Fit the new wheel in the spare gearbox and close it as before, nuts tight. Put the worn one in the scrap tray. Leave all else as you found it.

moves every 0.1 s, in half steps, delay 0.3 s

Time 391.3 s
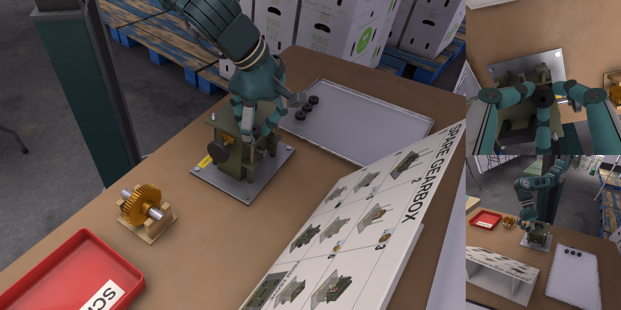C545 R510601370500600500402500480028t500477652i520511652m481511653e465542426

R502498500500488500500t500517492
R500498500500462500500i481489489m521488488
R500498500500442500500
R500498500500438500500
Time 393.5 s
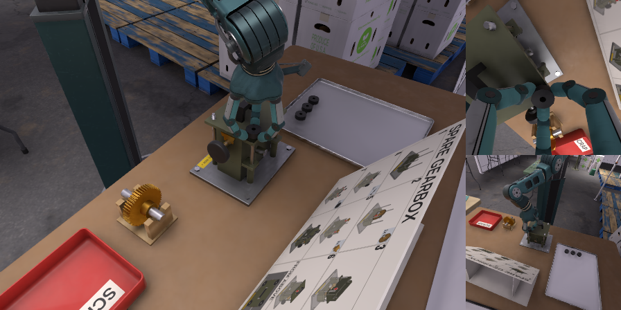C545 R511601370500600500485500401024t500479651i518510651m482510652e478522408

Rt500498499i502501499m498501499
Rt500493500i506504500m493504500
R498500500i508505501m492505500
Rt500495501i506503501m494503501
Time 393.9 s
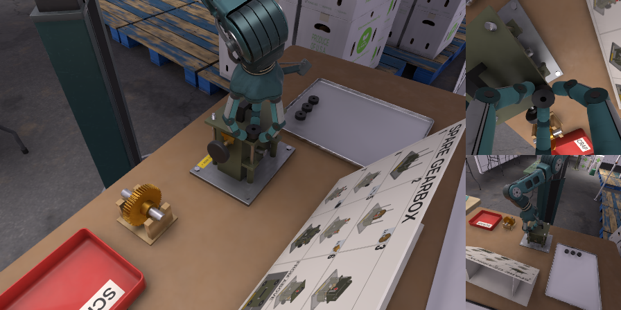C545 R511601370500600500485500401030t500477651i520512652m480512652e478522408

Rt500497501
R500500498500506500500
R500500498500518500500
R500498500500532500500
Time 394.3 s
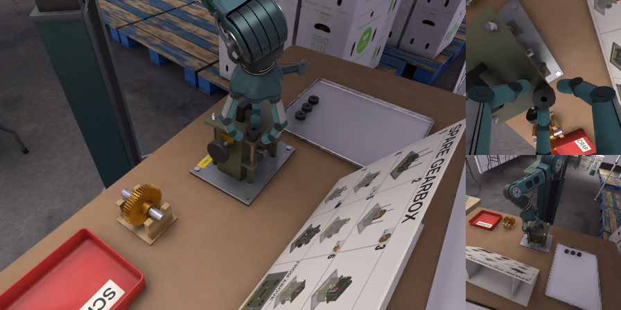C545 R510601370500600500485500401045t500470652i527516652m473516652e478522408

R500500502500542500500
R500500502500548500500
R500500500500550500500
R500500500500552498500
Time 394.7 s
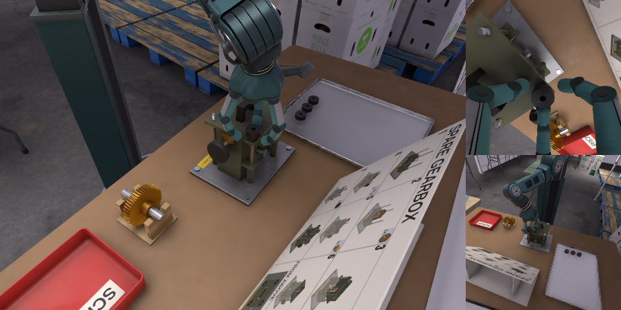C545 R510601370500600500468500405046t500469652i527516652m472516653e475527410

R500500500500554498500
R500500500500556500500
R500500502500558500500
R500500502498562500500
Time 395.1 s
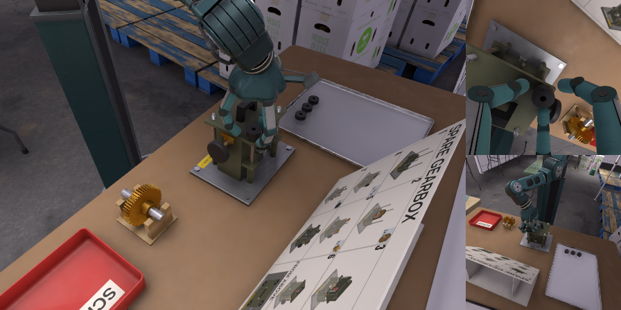C545 R510601370500600500434500425046t500469652i527516652m472516653e470534416

R500500500498566500500
R500500500500554500500
R500500502500528498500
hold
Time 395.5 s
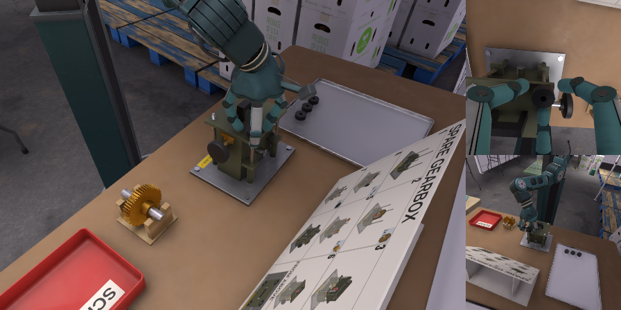C545 R510601370500600500407500463046t500469652i527516652m472516653e466541424

hold
Rt500502500i499499500m502499500
Rt500508500i494496500m507496500
Rt500512500i490494500m511494500
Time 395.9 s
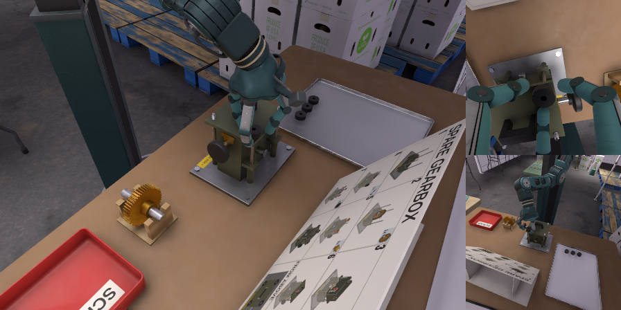C545 R511601370501600500402501481046t500469652i527516652m472516653e465542426

R500500500t500510500i490494500m510494500
Rt500506498i493496497m508495497
Rt500513493i484491491m516491490
R500502500500496502500t500522487i474485482m526485481
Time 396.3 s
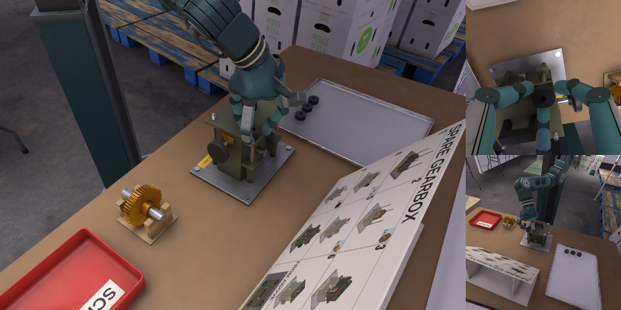C545 R511601370501600500402501480028t500478653i520511653m481511653e465542426

R500500500500474502500t500524486i472484480m528483479
R498498500500448500500m528484480
R498498498500440500500
R498498498500440500500
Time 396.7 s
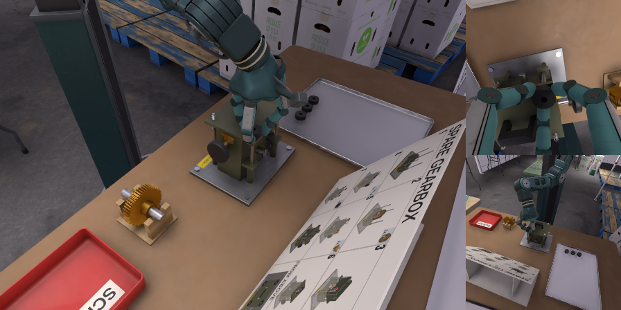C545 R511601370500600500404500472024t500480651i518510651m483510651e466541425

R500498498500442500500
R500498498500444500500
R500498498500448500500
R500498498500450500500
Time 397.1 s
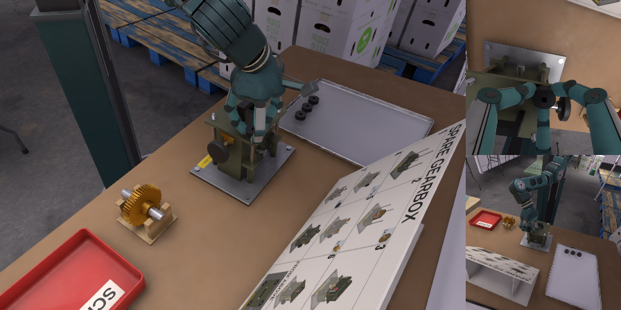C545 R511601370500600500426500433024t500480651i518510651m483510651e469535418

R500498498500452500500
R500498498500452502500
R500498498500454502500
R500498498500458500500
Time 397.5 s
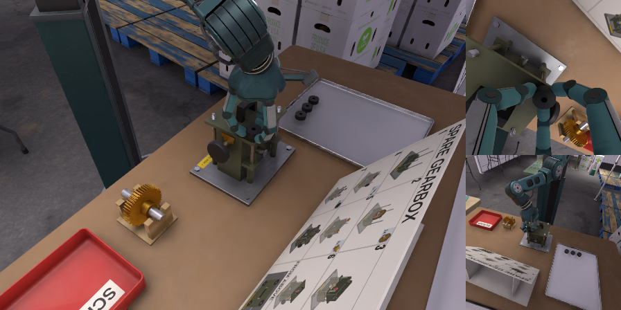C545 R511601370500600500457500410024t500480651i518510651m483510651e474529412

R500498498500472500500
hold
hold
Rt500518491i477486486m523487486
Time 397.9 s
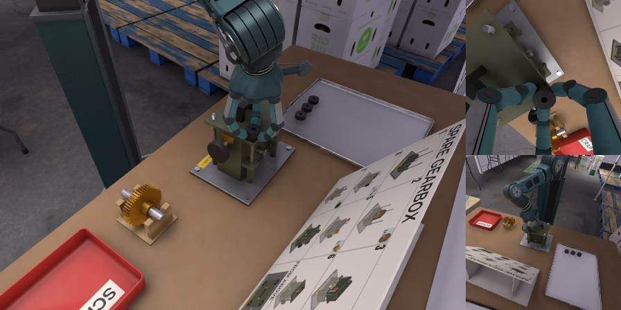C545 R511601370500600500485500401024t500480651i518510651m483510651e478522408

Rt500507497i491494496m509495496
Rt500499500i501500500m499500500
Rt500499500
Rt500499500i501501500m499501500
Rt500499500i501501500m499501500
Rt500496500i504503500m495503500
Rt500492500i506504500m493504500
Rt500492500
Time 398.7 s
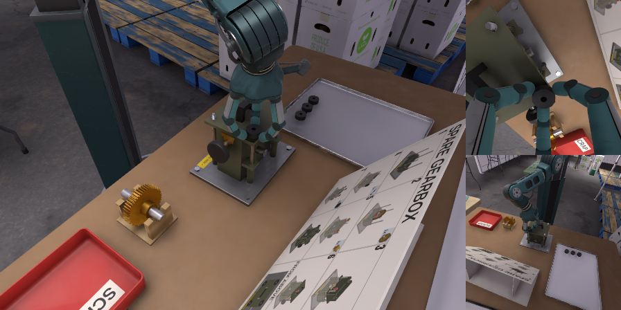C545 R511601370500600500485500401030t500477652i520512651m480511652e478522407

Rt500495501i504502501m496502501
R500500500500502500500
R500500500500512500500
R500500500500526500500
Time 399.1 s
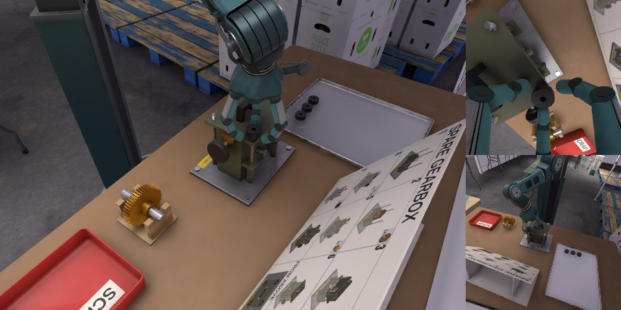C545 R511601370500600500485500401044t500469652i526515652m474515652e478522407

R500500500500538500500
R500500502500544500500
R500500502500548500500
R500500502500550498500
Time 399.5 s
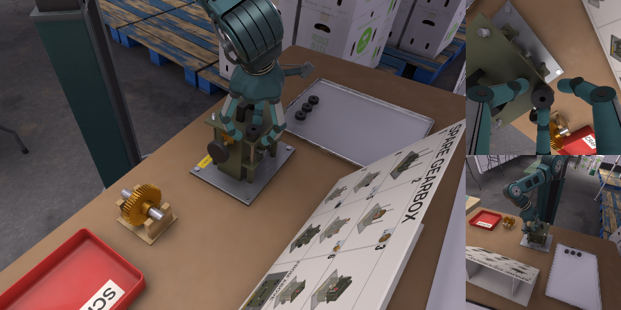C545 R511601370500600500468500405046t500468653i527515652m473516653e476525409

R498500500500554498500
R498500498500556500500
R498500500500558500500
R500500502500560500500
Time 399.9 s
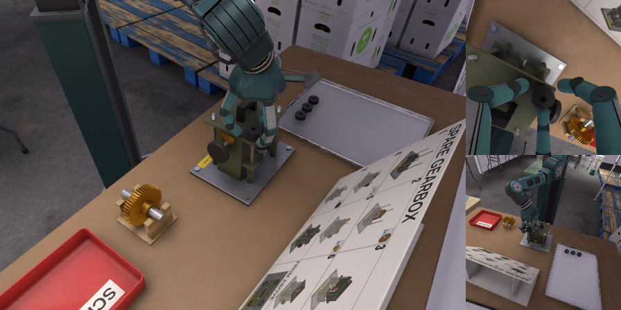C545 R511601370500600500434500425046t500468653i527515652m473516653e471533415

R500502502498562500500
R500500500498562500500
R500500502500542500500
R500500500500516500500
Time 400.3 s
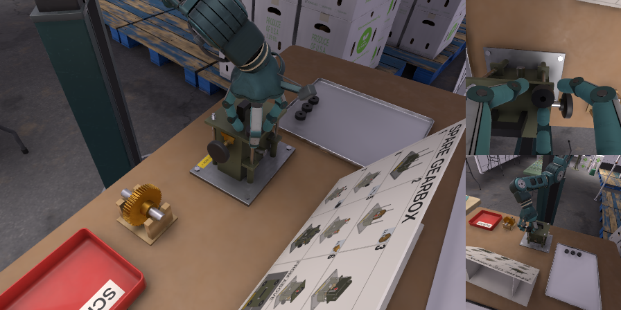C545 R510601370500600500407500462046t500468653i527515652m473516653e466540423

hold
hold
Rt500503500i498499500m502499500
R500500502t500509500i494496500m507496500
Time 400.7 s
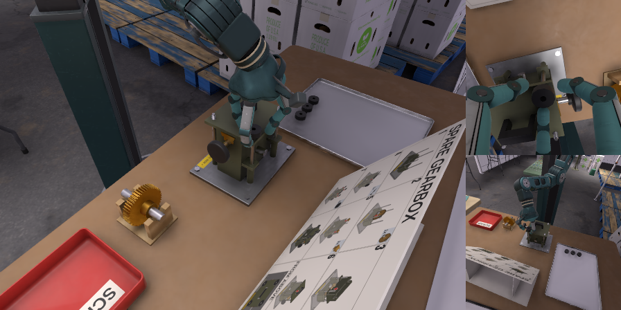C545 R510601370500600500402500481046t500468653i527515652m473516653e465542426

Rt500513500i490494500m511494500
Rt500503499i497498499m504498499
Rt500511495i486492494m514492493
Rt500519490i477487486m524486485
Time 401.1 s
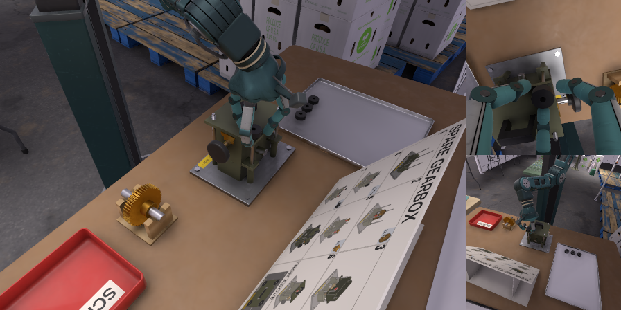C545 R510601370500600500402500480033t500476653i522513652m478513653e465542426

R500500500500496498500t500526486i469482479m531482478
R500498500500474500500i471483480m530483480
R500498500500450500500t500520491i477487486m524486486
R500498500500440500500t500517492i480488489m520488489
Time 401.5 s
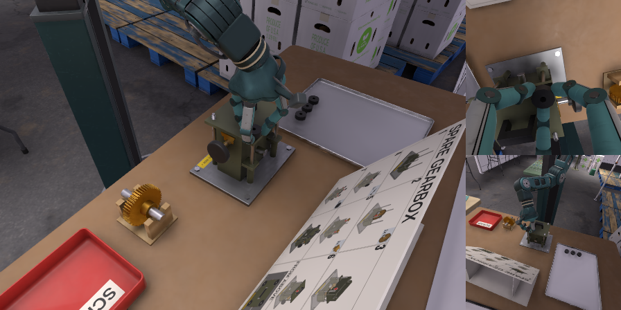C545 R510601370500600500402500479024t500479651i517510651m483510651e465542426

R500498500500440500500
R502498500500442500500m520488488
R500498500500444500500
R500498500500448500500t500519491i478487487m522487487
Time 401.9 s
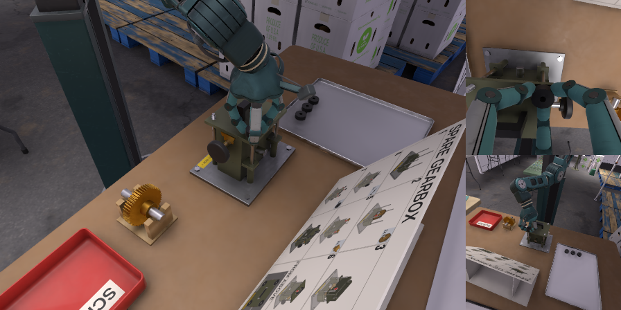C545 R510601370500600500419500441024t500479651i517510651m483510651e468537419

R500498500500450502500t500518491i479487487m521487487
R500498500500452502500t500518492i480488488m520488488
R500498500500454500500i480488488m520488488
R500498500500456500500
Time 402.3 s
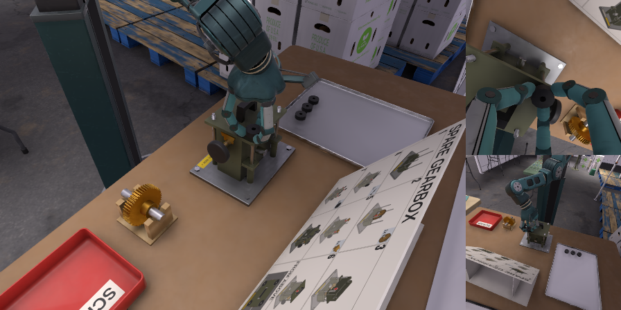C545 R510601370500600500449500414024t500479651i517510651m483510651e472530413

R500498500500458500500
R500500500500474500500
R500500500500490502500
hold
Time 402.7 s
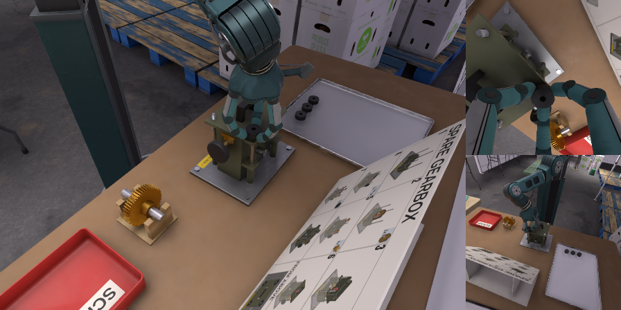C545 R510601370500600500481500402024t500479652i517510651m483510651e477523408

hold
Rt500514494i484490491m516490491
Rt500506498i493496497m506496497
Rt500499500i501500500m499500500
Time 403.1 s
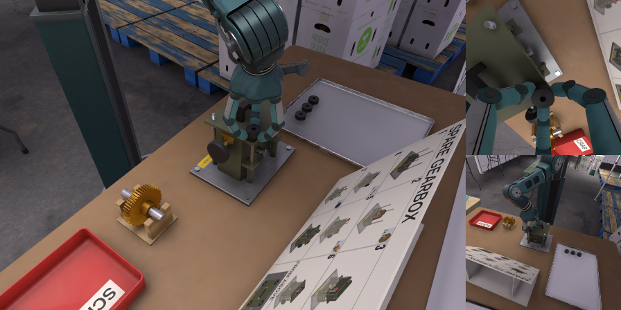C545 R510601370500600500485500401025t500478652i518510651m482510652e478522407

Rt500499500
R500500500t500498500i501501500m499501500
Rt500498500i502501500m499501500
Rt500495500i504503500m495503500
Rt500493500i507504500m493504500
hold
Ri504502501
R500500502500502500500m498501501
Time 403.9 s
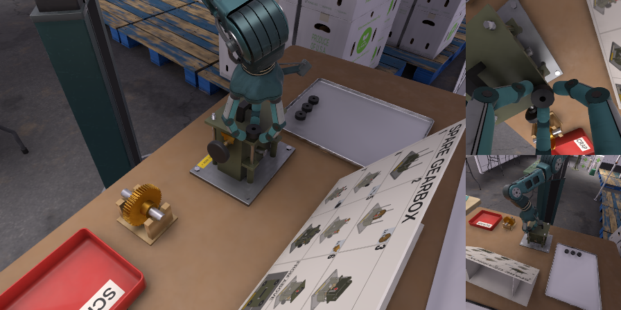C545 R510601370500600500485500401037t500472652i523513652m477513652e478522407

R500500500500512500500
R500498500500526500500
R500498500500538498500
R498500502500544498500
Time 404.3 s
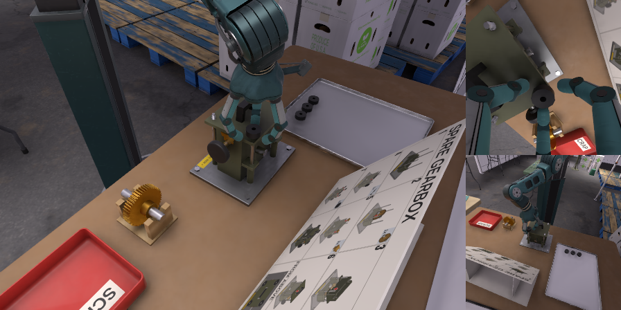C545 R511601370499600500482500402045t500469652i527515653m473516653e478523408

R498500502500548500500
R500500502500552500500
R500500500500554500500
R500500500500554500500
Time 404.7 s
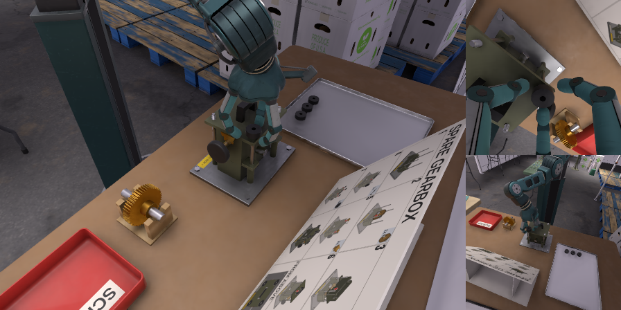C545 R510601370500600500451500413045t500469652i527515653m473516653e473530412

R500502500500556498500
R500502500500560498500
R500500500500564500500
R500498500498564500500
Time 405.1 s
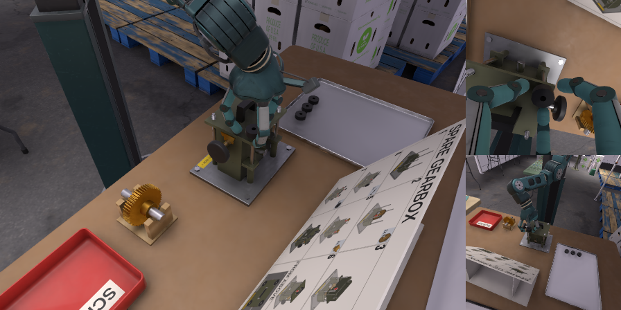C545 R510601370500600500419500441045t500469652i527515653m473516653e468537419

R500500500498542500500
hold
R500500500500502500500
hold
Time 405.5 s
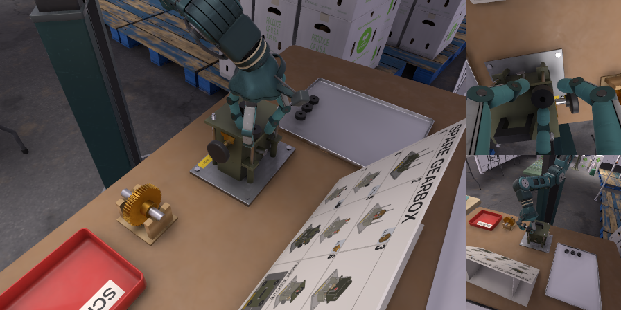C545 R510601370500600500402500479045t500469652i527515653m473516653e465542426

Rt500502500i498499500m503499500
R500500500t500507500i493496500m507496500
Rt500512500i489494500m511494500
Rt500502500i497498499m504498499
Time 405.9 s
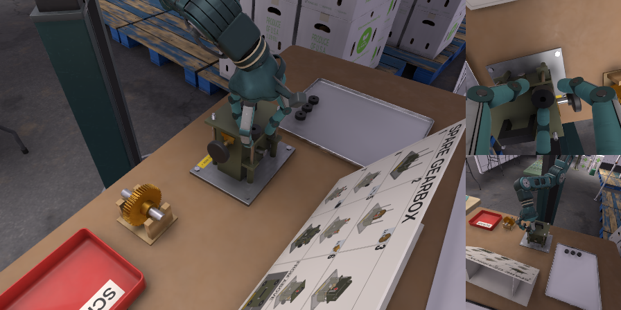C545 R510601370500600500402500481045t500469652i527515653m473515653e465542426

Rt500510496i487492494m514492494
Rt500518491i478487486m523487486
R500500500500496500500t500520490i476486485m525486484
R500498500500474500500t500517492i479488488m522487487
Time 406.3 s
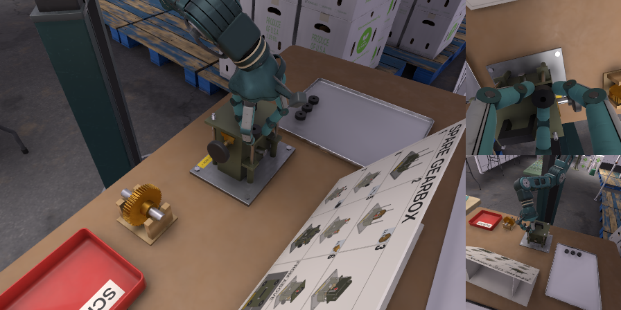C545 R510601370500600500402500480028t500477652i519511652m481511652e465542426

R500498500500450500500m523487486
R500498500500440500500t500517492i479488487
R498498500500440500500i478487486m524486485
R498498500500442500500t500518491
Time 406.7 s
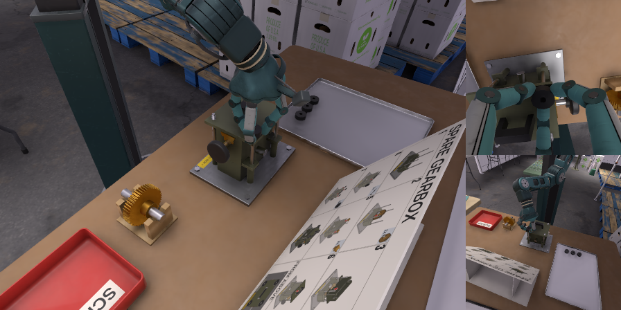C545 R511601370500600500408500462024t500479651i517510651m482510651e466540423

R498498500500444500500t500519490i476486484m526485483
R498498500500448500500t500522489i473485482m529484481
R498498500500450500500t500523488i472484481m530483479
R498498500500452502500
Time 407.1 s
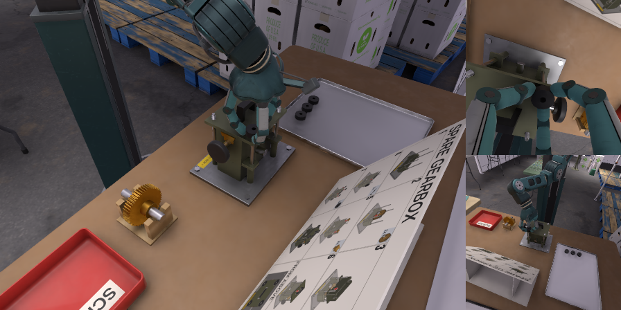C545 R511601370500600500433500425024t500479651i517510651m482510651e470534416

R498498500500454502500
R498498500500456500500
R498498500500458500500
R498498500500472500500
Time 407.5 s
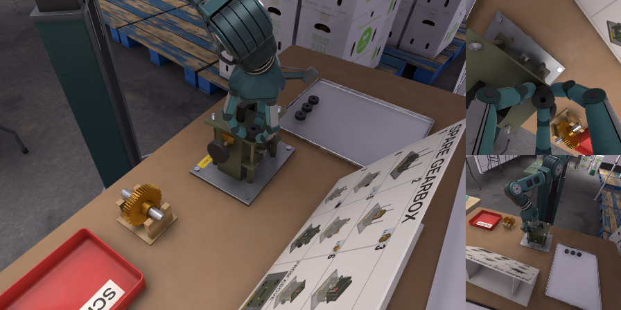C545 R511601370500600500465500406024t500479651i517510651m482510651e475527410

hold
hold
Rt500518491i476487485m525486484
Rt500507497i490495495m510494495
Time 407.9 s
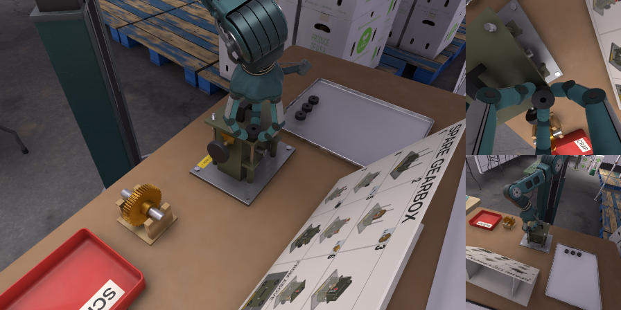C545 R511601370500600500486500401024t500479651i517510651m482510651e478523408

Rt500499500i500500501m500500501
R498498500t500499500i501500500m499501500
Rt500499500i501501500m499501500
Rt500499499i501501499m498501499
Rt500495500i504503500m495503500
Rt500491500i507504500m493504500
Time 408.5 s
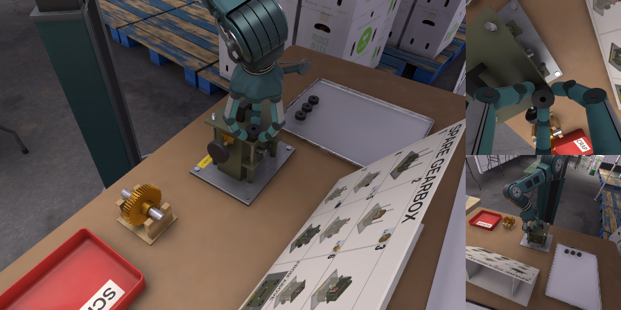C545 R511601370500600500485500401028t500477652i519511652m481511652e478523408

Rt500493501i507504501
Rt500497501
R500500500500502500500
R500500500500512500500
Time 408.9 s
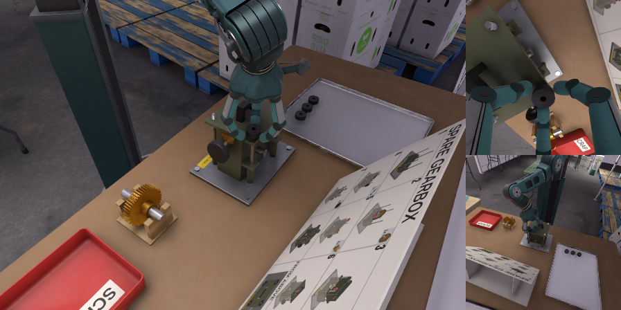C545 R510601370500600500485500401040t500470651i524514652m475514652e478523408

R500500502500524500500
R500500502500536500500
R500500500500546500500
R500500500500550500500
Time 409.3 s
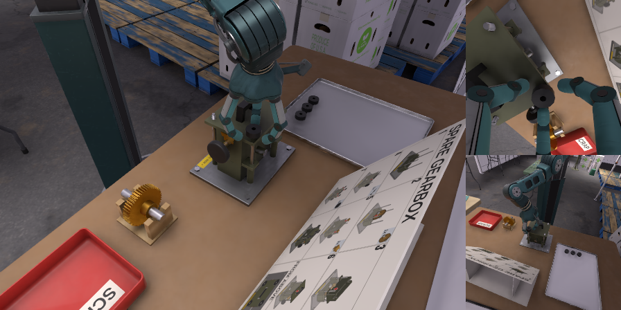C545 R511601370500600500479500402045t500469652i527516652m473515652e476525409

R500500502500552500500
R500500500500554500500
R500500500500554498500
R500500500500556498500
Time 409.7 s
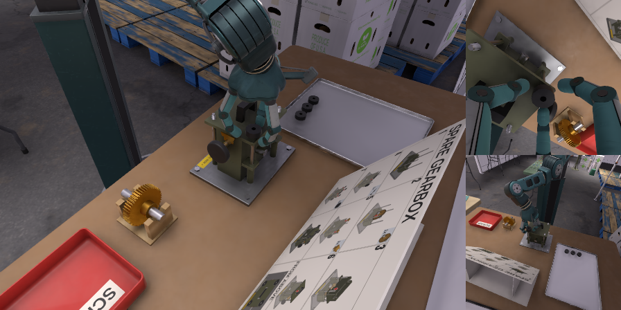C545 R511601370499600500446500416045t500469652i527516652m473515652e472532414

R500500500500560500500
R500500500500564500500
R500502500500564500500
R500502500498542500500
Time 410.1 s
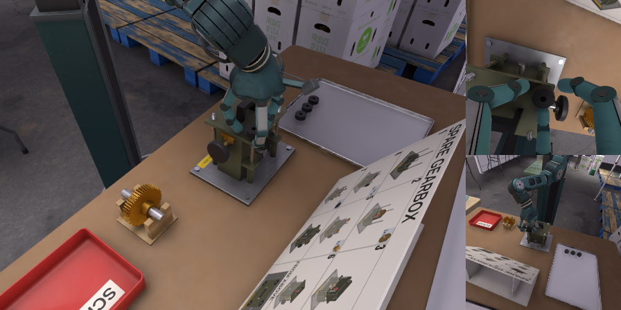C545 R511601370500600500416500446045t500469652i527516652m473515652e467538421

hold
R500500500500502500500
hold
Rt500502500i498499500m501500500
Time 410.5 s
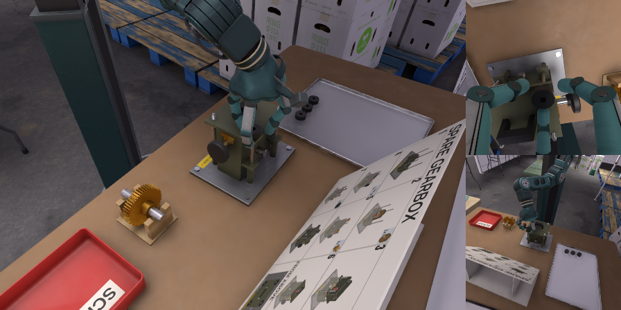C545 R511601370500600500402500480045t500469652i527516652m473515652e465542426

Rt500508500i493496500m506497500
Rt500512500i490494500m509495500
Ri491495500m509495500
Rt500505500i496497500m504498500
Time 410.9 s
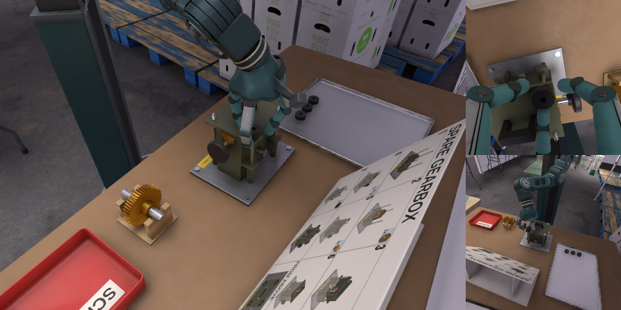C545 R511601370500600500402500481044t500470652i526515652m474515652e465542426

Rt500504498i496498498m504498498
Rt500514493i483490491m516491491
Rt500523488i473484482m527484483
R500498500500496500500t500524486i472484480m528483481
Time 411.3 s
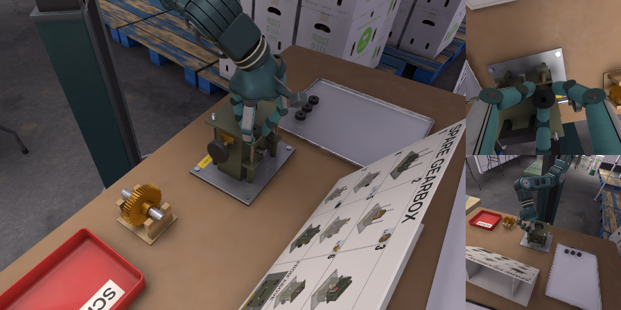C545 R511601370500600500402500480028t500479653i519511653m480512653e465542426

R498498500500474500500t500518491i478488487m521487488
R498498500500448500500
R500500500500440500500t500519490i477487486m522487487
R500500500500440500500t500522488i474485483m525485484
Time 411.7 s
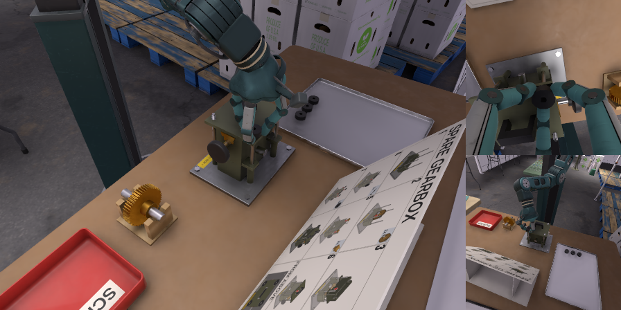C545 R511601370500600500404500472024t500480652i517510652m481511651e466541425

R498498500500442500500t500524487i472483480m528483481
R500498500500444500500t500525486i470483479m529483480
R500498500500448500500m529483480
R500498498500450500500
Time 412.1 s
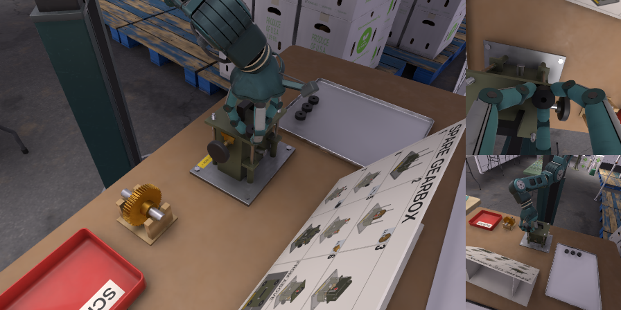C545 R511601370500600500426500433024t500480652i517510652m482511651e469535418

R500498500500452500500
R500498500500454502500t500523488i473484482m526484483
R500498498500454502500t500522488i474484482m526485483
R500498500500458500500t500518491i479487487m520488488
